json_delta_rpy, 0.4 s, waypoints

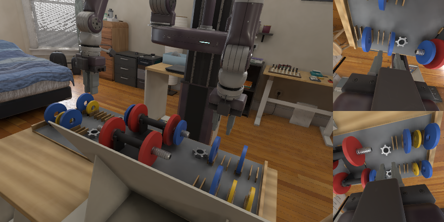R 497 -214 195, 7 1 -100, 0 -100 -1, 18. L 406 251 158, -20 0 -98, 0 -100 0, 32. Base. Camera 979 330 455, -81 -39 -43, -47 88 9

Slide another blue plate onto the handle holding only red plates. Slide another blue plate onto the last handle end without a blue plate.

{"right": {"position": {"x": 29.5, "y": -80.3, "z": -35.4}, "rotation": {"roll": -0.6, "pitch": -0.7, "yaw": 0.0}}, "left": {"position": {"x": 2.0, "y": -10.0, "z": -0.9}, "rotation": {"roll": -0.2, "pitch": 0.0, "yaw": 0.0}}, "base": {"forward": 0.1, "left": -0.2, "turn_left": 0.0}}
